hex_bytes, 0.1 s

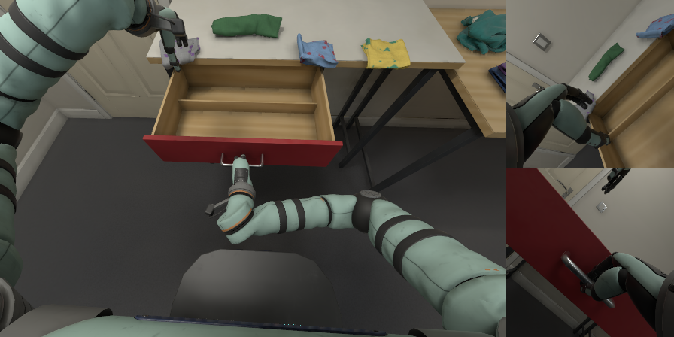R -38 495 251, 3 82 58, 4 -58 82, 0, tips 12 35 103, 18 42 105, 5 39 103. L -167 262 413, 1 99 13, -4 13 -99, 60, tips 12 -3 105, 18 -76 105, 3 -76 105. Base. Head 3 50. Camera 1243, -1 90 43, 100 1 0

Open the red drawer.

8007E57FA800800800FFF800800800800800800800800800800800800800800800403800800800800800800800800800800800800800800
